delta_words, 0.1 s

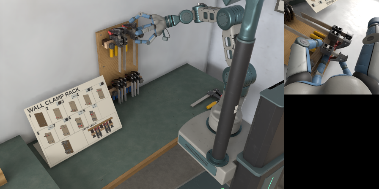R -34 660 1377, -96 25 -10, -27 -91 31, 83, tips 0 -51 157, 123 0 139, 0 51 157, -26 0 163. Base. Camera 1119, 0 61 79, 100 0 0

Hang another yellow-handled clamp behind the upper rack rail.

R down 1 tipaway 0 close 14t500522495m500465489r508500498
